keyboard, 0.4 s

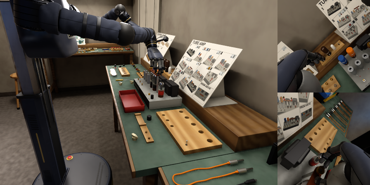R 107 270 955, 0 100 0, 33 0 -94, 31, tips 15 24 124, 24 70 125, 7 70 125, -10 41 63, -22 40 58. L -17 136 1246, 0 100 0, -100 0 -6, 96, tips 15 12 123, 21 -106 124, 4 -106 125, -13 -107 122, -28 -104 102. Base. Camera 450, 0 38 92, 100 0 0

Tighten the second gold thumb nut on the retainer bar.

R> d1 r1 k3 q15 l2 ring 0 -1 2 little 1 0 1
